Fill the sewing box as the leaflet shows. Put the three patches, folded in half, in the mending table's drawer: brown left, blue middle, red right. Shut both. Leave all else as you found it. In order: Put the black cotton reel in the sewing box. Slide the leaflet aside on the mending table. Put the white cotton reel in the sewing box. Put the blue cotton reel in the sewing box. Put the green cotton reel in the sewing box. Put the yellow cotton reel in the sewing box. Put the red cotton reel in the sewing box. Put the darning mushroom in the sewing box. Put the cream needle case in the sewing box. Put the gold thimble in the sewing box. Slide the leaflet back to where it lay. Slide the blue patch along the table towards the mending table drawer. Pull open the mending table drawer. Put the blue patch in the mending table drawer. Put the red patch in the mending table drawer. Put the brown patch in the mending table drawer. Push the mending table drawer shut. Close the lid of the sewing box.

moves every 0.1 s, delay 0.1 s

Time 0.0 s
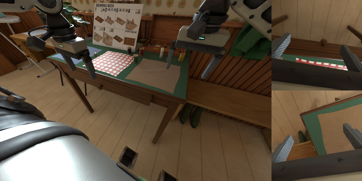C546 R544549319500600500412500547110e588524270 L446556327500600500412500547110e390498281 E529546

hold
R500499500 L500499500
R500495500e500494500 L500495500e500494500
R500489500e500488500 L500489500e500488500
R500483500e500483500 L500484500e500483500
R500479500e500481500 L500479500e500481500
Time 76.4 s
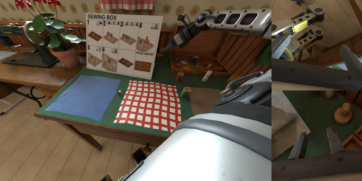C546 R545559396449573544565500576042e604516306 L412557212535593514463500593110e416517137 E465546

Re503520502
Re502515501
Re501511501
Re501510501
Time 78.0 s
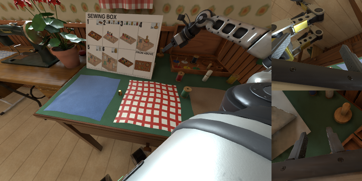C546 R545559395449574544565500576042e605529307 L412557212535593514463500593110e416517137 E465546

hold
hold
R498500503500501500500
R497501506500502500500
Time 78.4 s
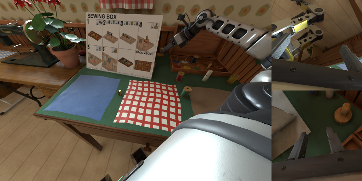C546 R545559396449574544566500576042e605530307 L412557212535593514463500593110e416517137 E465546

R494503512500504500500
R490504517500506501500
R488504522501507501500
R487505525501508500500
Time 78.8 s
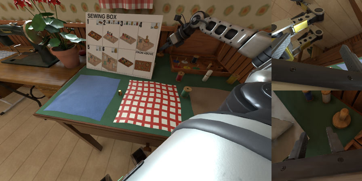C546 R541560403452573549572501570042e601531313 L412557212535593514463500593110e416517137 E465546

R487505527501509500500
R487505527501509500500
R488505527501509500500
R487505527501509501500
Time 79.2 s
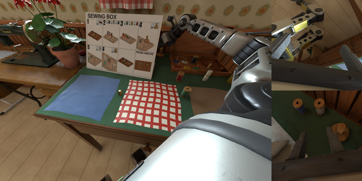C546 R535563415459572555580500560042e592533322 L412557212535593514463500593110e416517137 E465546

R486505526501509501500
R487505525501509500500
R488504523501508500500
R489503520501507500500
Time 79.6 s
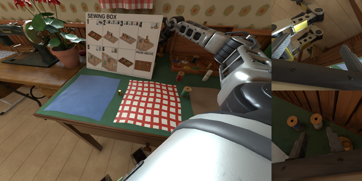C546 R529565426466572561587500549042e581534329 L412557212535593514463500593110e416517137 E465546

R492502514501505500500
R496502508501503500500
R499501504
hold
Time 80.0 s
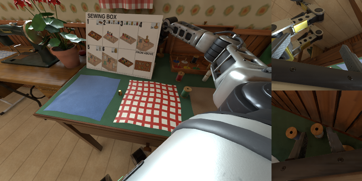C546 R527566430469571563590500544042e577535331 L412557212535593514463500593110e416517137 E465546

hold
hold
R500501500
R499503501
R498507504
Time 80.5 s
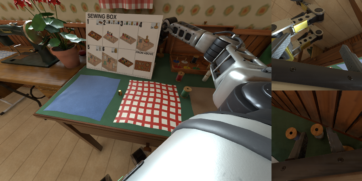C546 R527566430469571563590500544042e577535331 L412557212535593514463500593110e416517137 E465546

R497510506
R497512506
R497513506
R496512506
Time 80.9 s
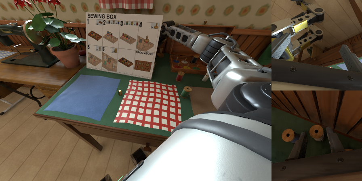C546 R526571433469571563590500544042e574536332 L412557212535593514463500593110e416517137 E465546

R497510505
R498507503
R499504502
hold
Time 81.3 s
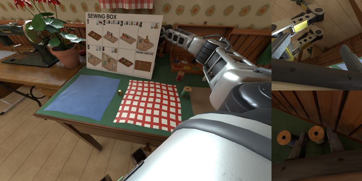C546 R524574435469571563590500544042e571538334 L412557212535593514463500593110e416517137 E465546

hold
R500500500
hold
R500500500500500500496
hold
R500500500500500500496
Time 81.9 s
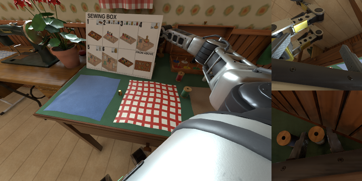C546 R524575435469571563590500544038e570538334 L412557212535593514463500593110e416517137 E465546

hold
R500500500500500500496
hold
R500500500500500500496
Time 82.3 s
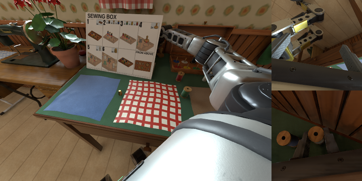C546 R524575435469571563590500544030e570538334 L412557212535593514463500593110e416517137 E465546

hold
hold
hold
R500497499500500500496
R501492497
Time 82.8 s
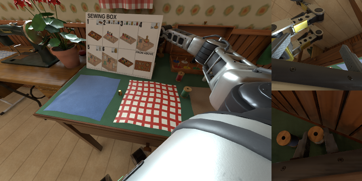C546 R524574435469571563590500544029e571538334 L412557212535593514463500593110e416517137 E465546

R502484495
R504479492
R507476486499501500500
R510478481
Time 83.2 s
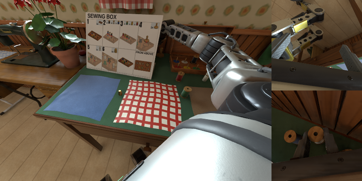C546 R526566431469571563590500544029e576535332 L412557212535593514463500593110e416517137 E465546

R513482477500501500500
R516488474500502500500
R518490472
R519491472499502500500
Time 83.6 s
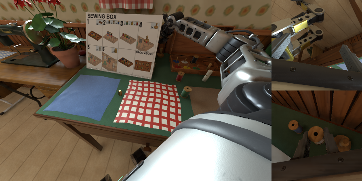C546 R532560421471571564591500542029e585533327 L412557212535593514463500593110e416517137 E465546

R520493472500503500500
R522495473500504500500
R525497475499506500500
R527499477499508500500
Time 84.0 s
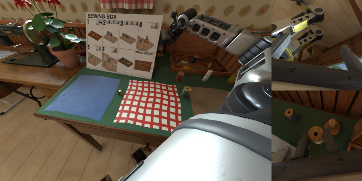C546 R541557409474571566593500537029e597531317 L412557212535593514463500593110e416517137 E465546

R529500479500510500500
R530501479500511500500
R530502479500511500500
R531502481499511500500e515500477
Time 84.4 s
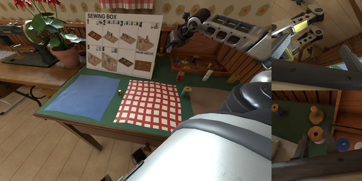C546 R556557398486571569598500520029e608529304 L412557212535593514463500593110e416517137 E465546

R532504485499511500500e512502481
R533505490500512500500
R535507495500513500500
R535509499500513500500
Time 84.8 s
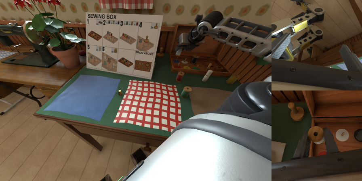C546 R569559394497571570600500504029e611529297 L412557212535593514463500593110e416517137 E465546

R533508502500512500500
R528507502500510500500
R520504501500507500500
R512502501500504500500
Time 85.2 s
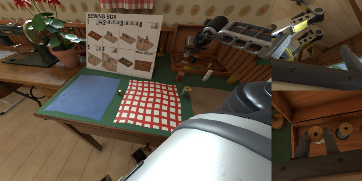C546 R583562394509571570599500487029e613528293 L412557212535593514463500593110e416517137 E465546

R506501501
R502500500500501500500
hold
hold
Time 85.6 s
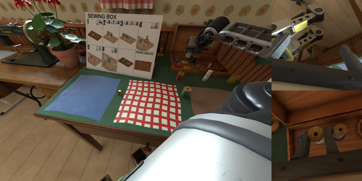C546 R584562395510571570599500485029e613528293 L412557212535593514463500593110e416517137 E465546

R500501503
R500502505
R501503506
R501503506
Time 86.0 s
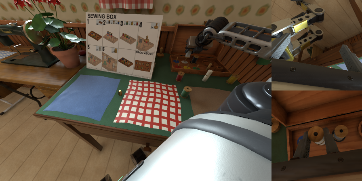C546 R584563396510571570599500485029e613528294 L412557212535593514463500593110e416517137 E465546

R501502504
R500501502
R500501501
R500502501
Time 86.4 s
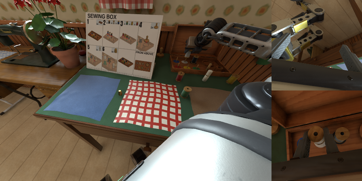C546 R585564398510571570599500485029e612528295 L412557212535593514463500593110e416517137 E465546

R500504501
R500506500
R500507500
R500508500
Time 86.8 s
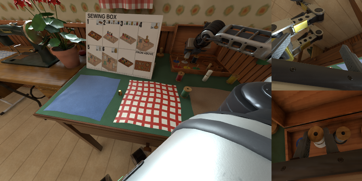C546 R585566398510571569599500485029e612528295 L412557212535593514463500593110e416517137 E465546

R500508500
R500508500
R500508500
R500508500
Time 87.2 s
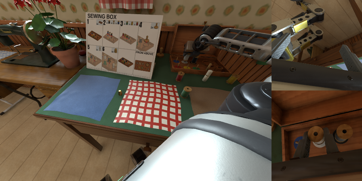C546 R585569398510571570599500485029e612528295 L412557212535593514463500593110e416517137 E465546

R500508500
R500507499
R500505499
hold
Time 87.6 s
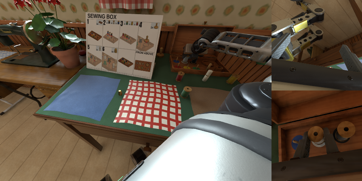C546 R585573398510571570599500485029e612528295 L412557212535593514463500593110e416517137 E465546

R500501500
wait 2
R500501500500500500515
R500501500500500500511
hold
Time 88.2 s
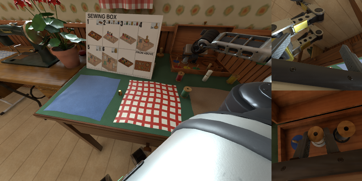C546 R585573398511571570599500485043e612528295 L412557212535593514463500593110e416517137 E465546

hold
hold
hold
R500496499
R499491498
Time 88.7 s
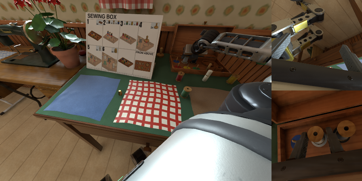C546 R585573398511571570599500485040e612528295 L412557212535593514463500593110e416517137 E465546

R499484496
R497479494499499500505
R492478495500496500500
R484481497500492500500e501504499
